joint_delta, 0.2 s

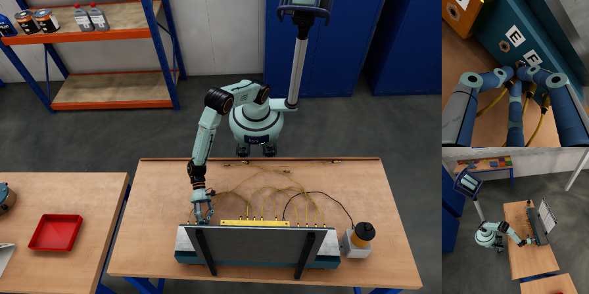R joints 33 47 97 -57 -51 104, 642 -249 61, 91 16 -39, 27 -93 24, 7, tips 0 -12 146, 9 5 146, -11 6 146. Torso joints 280. Base. Camera 1204 -18 1310, -62 -11 -78, -6 99 -10

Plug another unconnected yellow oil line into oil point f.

R500501498499500501499t500501500i500500500m501500500
